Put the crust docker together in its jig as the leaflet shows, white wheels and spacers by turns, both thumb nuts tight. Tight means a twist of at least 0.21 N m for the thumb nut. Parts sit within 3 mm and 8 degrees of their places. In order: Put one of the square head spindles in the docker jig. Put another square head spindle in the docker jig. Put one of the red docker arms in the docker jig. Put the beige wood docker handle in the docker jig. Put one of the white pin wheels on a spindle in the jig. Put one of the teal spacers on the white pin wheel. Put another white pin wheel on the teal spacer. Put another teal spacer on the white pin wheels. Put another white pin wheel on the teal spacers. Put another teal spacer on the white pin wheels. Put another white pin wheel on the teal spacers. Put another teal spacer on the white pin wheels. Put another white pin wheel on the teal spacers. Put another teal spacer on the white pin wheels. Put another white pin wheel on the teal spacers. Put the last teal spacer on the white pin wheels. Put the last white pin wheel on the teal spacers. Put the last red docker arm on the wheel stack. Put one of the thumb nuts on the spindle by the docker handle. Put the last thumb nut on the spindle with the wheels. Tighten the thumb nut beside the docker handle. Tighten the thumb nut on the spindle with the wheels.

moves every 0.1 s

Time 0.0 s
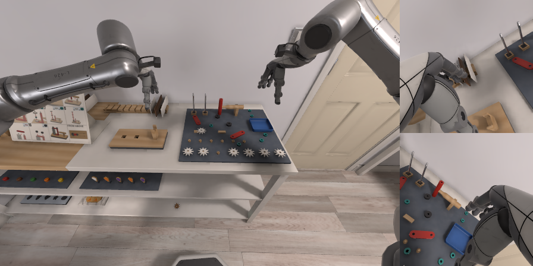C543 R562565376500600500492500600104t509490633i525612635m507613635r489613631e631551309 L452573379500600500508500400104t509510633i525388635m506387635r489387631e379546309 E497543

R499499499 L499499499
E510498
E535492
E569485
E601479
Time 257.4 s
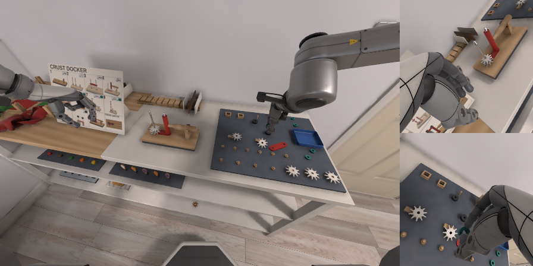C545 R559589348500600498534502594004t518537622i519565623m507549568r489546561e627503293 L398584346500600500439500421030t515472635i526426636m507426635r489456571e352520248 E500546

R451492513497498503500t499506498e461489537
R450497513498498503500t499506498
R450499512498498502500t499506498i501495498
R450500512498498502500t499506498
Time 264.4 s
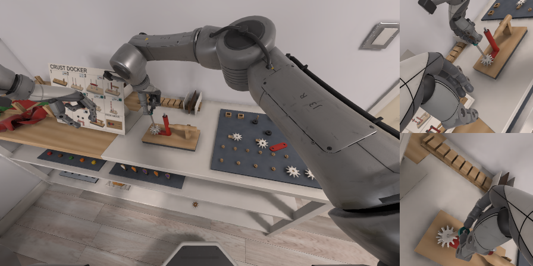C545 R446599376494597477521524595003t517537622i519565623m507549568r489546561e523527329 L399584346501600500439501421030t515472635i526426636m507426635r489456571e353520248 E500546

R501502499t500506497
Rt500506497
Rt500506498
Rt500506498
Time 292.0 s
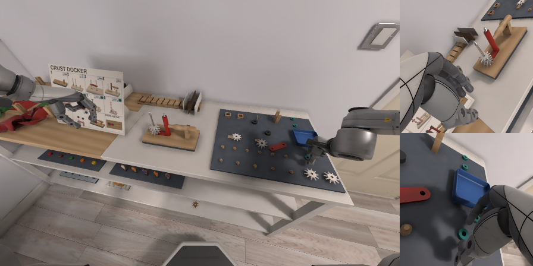C545 R616631343500600500550500587018t516527622i518574623m507547580r489543571e648524270 L398585346500600500439500421030t515472635i526426636m507426635r489456571e352521248 E500546

R500505499
R500504499
R500503500
R500502499
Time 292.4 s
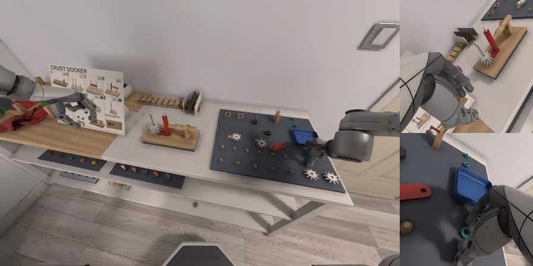C545 R616633343500600500550500587018t516527622i518574623m507547580r489543571e647525271 L398585346500600500439500421030t515472635i526426636m507426635r489456571e352521248 E500546

hold
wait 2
Rt501503500i500497500
Rt501505500i500496500
Rt501505500i500496500
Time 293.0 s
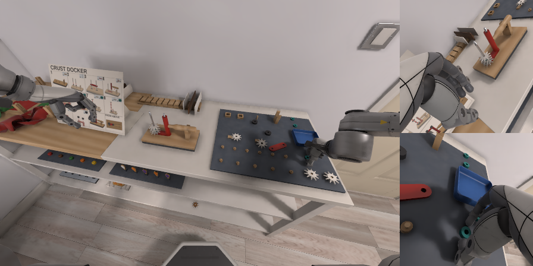C545 R616633343500600501550499587013t516530622i518572623m507547580r489543571e647525271 L398585346500600500439500421030t515472635i526426636m507426635r489456571e352521248 E500546

Rt501505500i501496501
Rt501505500i501496501
Rt501505500i501496500
Rt501505500i500495500
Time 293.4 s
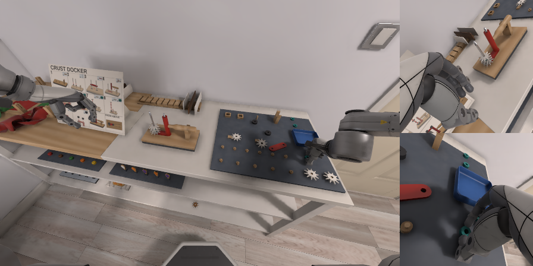C545 R616633343500600501550499587007t517535622i519568624m507547580r489543571e648525271 L398585346500600500439500421030t515472635i526426636m507426635r489456571e352521248 E500546

Rt500501500i500499500
Rt500503499i500497499m500500499r500500499
Rt501505498i501494498m500500496r500500497
Rt500506498
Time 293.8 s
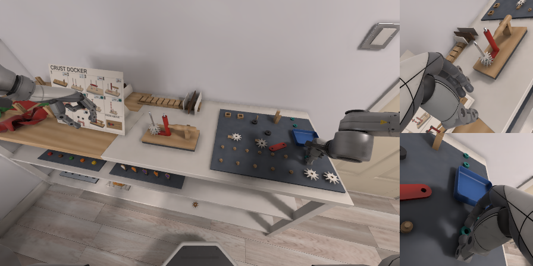C545 R616633343500600501550499587005t517536622i519567623m507547578r489543569e647525271 L398585346500600500439500421030t515472635i526426636m507426635r489456571e352521248 E500546

Rm500500496r500500497
Rt500506498m500500497r500500497
Rt500506498m500500497r500500497
Rt500506498m500500497r500500497
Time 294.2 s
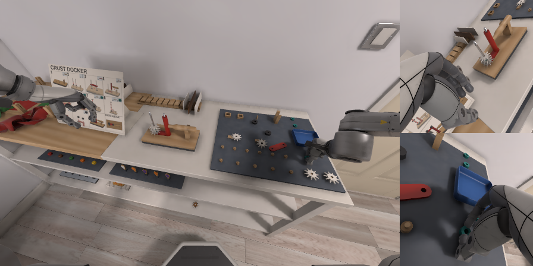C545 R616633343500600501550500587005t517536622i519567623m507547574r489543566e647525271 L398585346500600500439500421030t515472635i526426636m507426635r489456571e352521248 E500546

hold
Rt500505499m500500497r500501497
hold
Rt500505499m500500497r500501497
hold
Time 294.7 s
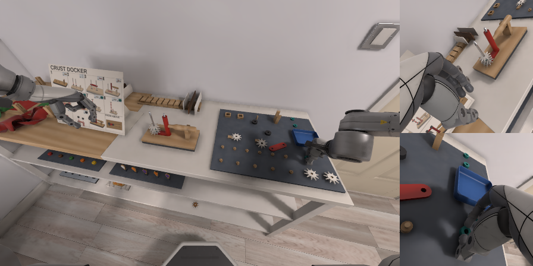C545 R616633343500600501550500587005t517536622i519567623m507547570r489545562e647525271 L398585346500600500439500421030t515472635i526426636m507426635r489456571e352521248 E500546

Rt500505498m500501498r500501498
hold
R500500500
Rt500505499m500501499r500501500
R500499499
R500498499
hold
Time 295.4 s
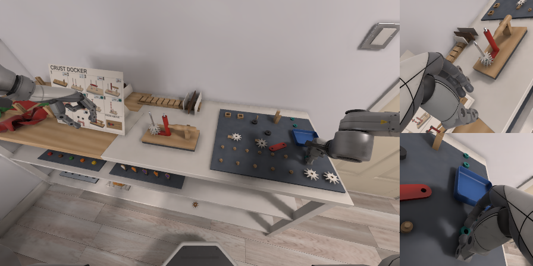C545 R616633343500600500550500587006t517536622i519567624m507549568r489546560e647525271 L398585346500600500439500421030t515472635i526426636m507426635r489456571e352521248 E500546

R500498499
R500497499t500506499i501494498
Rt500506499
R500498500t500505498
